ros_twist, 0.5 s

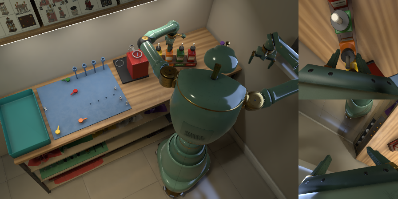R 397 -261 1186, 0 0 -100, 0 100 0, 110. L 539 346 969, 0 0 -100, -100 4 0, 49. Base. Camera -908 78 2451, 53 15 -83, 32 -95 4

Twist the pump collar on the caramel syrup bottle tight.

right_twist: {linear: {x: 0.000, y: 0.000, z: 0.000}, angular: {x: 0.00, y: 0.00, z: 0.00}}
right_gripper: {position: 0.110}
left_twist: {linear: {x: -0.001, y: 0.000, z: 0.000}, angular: {x: 0.01, y: 0.00, z: -0.38}}
left_gripper: {position: 0.031}
cmd_vel: {linear: {x: 0.000, y: 0.000}, angular: {z: 0.000}}
